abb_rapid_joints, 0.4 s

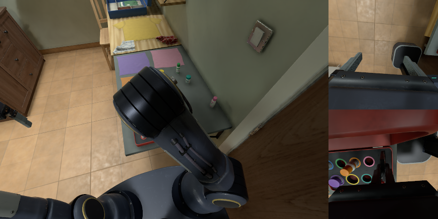R joints -63 56 -52 118 39 37 79, 372 -68 872, 0 0 -100, -100 -1 0, 9. L joints 20 15 -6 82 -17 75 -23, 419 460 1073, 0 0 -100, 0 -100 0, 110. Torso joints 530. Base. Head -15 55. Camera 42 -17 1532, 55 -15 -82, -26 -97 0
T_ROB_R: MoveAbsJ [-63.2,55.6,-52.0,117.6,39.1,36.5,78.6], vmax, fine, tool0;
T_ROB_R: g_MoveTo 9.1;
T_ROB_L: MoveAbsJ [20.4,14.5,-6.0,82.0,-17.0,75.1,-23.0], vmax, fine, tool0;
T_ROB_L: g_MoveTo 110.0;
Set_torso [529.5];
Set_base [0.0,0.0,0.0];
Set_head [-15.1,55.1];

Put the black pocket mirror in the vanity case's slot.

T_ROB_R: MoveAbsJ [-62.7,55.9,-51.7,117.5,39.1,36.6,78.6], vmax, fine, tool0;
T_ROB_R: g_MoveTo 0.5;
